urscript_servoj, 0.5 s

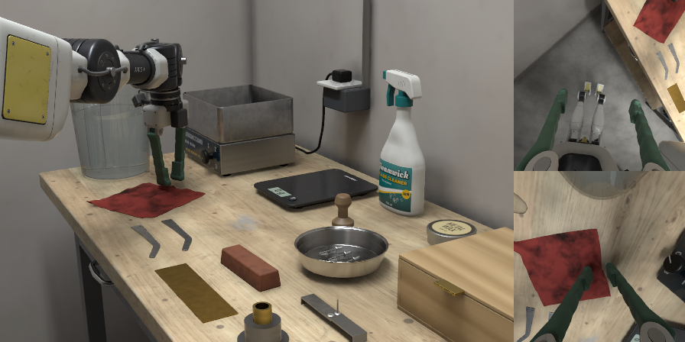R joints 99 0 0 17 -16 -89 -58, 805 -268 933, 1 0 -100, 96 -28 1, 28. L joints 163 -1 -104 100 -66 43 -166, 433 -28 1208, 0 0 -100, 0 -100 0, 124. Torso joints 466. Camera -558 -918 1392, 91 30 -29, 31 -95 -3
servoj([1.7250, 0.0009, -0.0004, 0.3005, -0.2782, -1.5511, -1.0067]) # right
rq_move(197) # right
servoj([2.8391, -0.0156, -1.8108, 1.7451, -1.1545, 0.7444, -2.8893]) # left
rq_move(0) # left
set_torso([0.466])

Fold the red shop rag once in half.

servoj([1.7400, -0.0018, -0.0161, 0.2650, -0.2513, -1.5315, -1.0265]) # right
servoj([2.8388, -0.0146, -1.8105, 1.7461, -1.1542, 0.7441, -2.8889]) # left
